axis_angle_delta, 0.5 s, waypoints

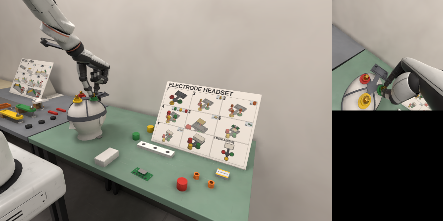R 551 190 985, 2 0 -100, 100 0 2, 1, tips 21 50 177, 23 79 179, 9 64 89, -15 61 79, -31 60 72. Base. Camera -18 -454 1210, 84 41 -36, 45 -89 4

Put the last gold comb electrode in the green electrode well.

position: 0.1 0.0 0.0; gripper: 1.2; thumb: 0.1 -0.7 -0.1; index: -0.1 1.0 -0.1; middle: 0.0 -0.2 0.5; ring: 0.0 -0.3 0.3; little: 0.1 -0.2 0.5
